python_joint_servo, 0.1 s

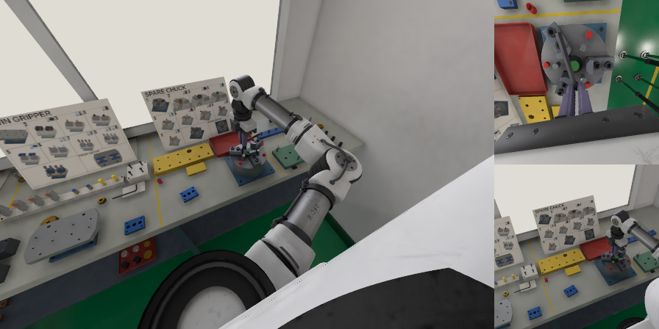R joints 73 88 -77 94 89 -103 100, 719 -248 1020, 1 0 -100, -98 -18 0, 7. Torso joints 684. Base. Head -26 49. Camera 241 -34 1473, 60 -29 -75, -44 -90 0
arm.servo_j([1.279, 1.541, -1.342, 1.636, 1.551, -1.797, 1.737])
arm.gripper.move(0.007)
torso.move(0.684)
base.move(0.000, 0.000, 0.000)
head.move(-0.450, 0.849)

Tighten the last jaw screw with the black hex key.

arm.servo_j([1.387, 1.611, -1.408, 1.718, 1.638, -1.728, 1.778])
arm.gripper.move(0.000)
